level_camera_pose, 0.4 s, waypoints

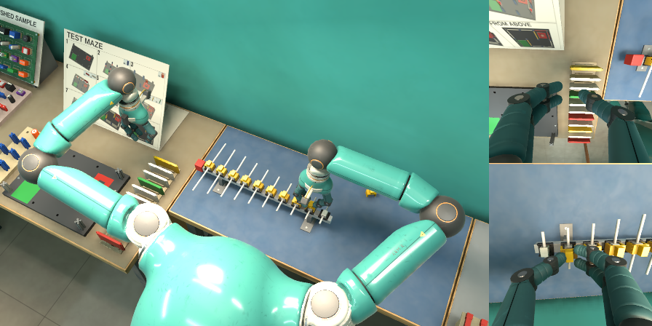R 125 1156 667, -5 100 2, -90 -6 44, 10, tips 0 -15 145, 12 13 147, -12 13 147. L -365 1094 872, 0 100 0, 88 0 -48, 24, tips 0 21 146, 12 -20 147, -12 -20 147. Base. Camera 1262, -4 82 57, 100 5 0
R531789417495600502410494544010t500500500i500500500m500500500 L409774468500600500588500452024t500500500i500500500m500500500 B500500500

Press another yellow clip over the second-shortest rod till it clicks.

R531793417495600502410494544000t500510496i500492497m500492496 Lt500501500i500501500
